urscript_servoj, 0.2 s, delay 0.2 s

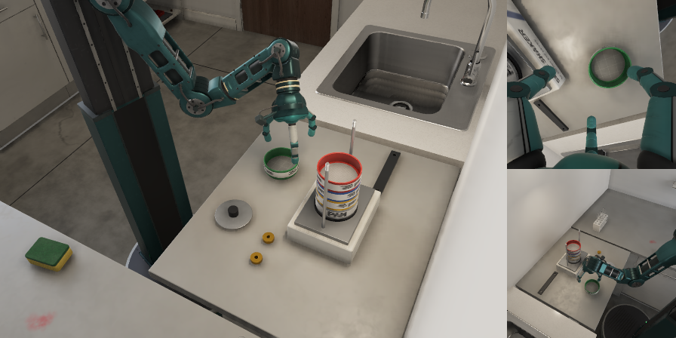R joints -48 18 106 -46 -111 -117, 401 234 126, 5 -1 -100, -79 61 -4, 121, tips 0 -69 153, 59 34 153, -59 34 153. Torso joints 812. Base. Camera 1045 -403 932, -56 43 -71, 66 75 -7
servoj([-0.8326, 0.3199, 1.8550, -0.8024, -1.9331, -2.0386])
rq_move(47)
set_thumb([0.000, -0.069, 0.153])
set_index([0.059, 0.034, 0.153])
set_middle([-0.059, 0.034, 0.153])
set_torso([0.812])
set_base([0.000, 0.000, 0.0000])

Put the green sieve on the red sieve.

servoj([-0.8853, 0.1964, 1.8021, -0.7357, -1.8637, -1.8954])
rq_move(46)
set_thumb([0.000, -0.069, 0.152])
set_index([0.060, 0.035, 0.153])
set_middle([-0.060, 0.034, 0.153])
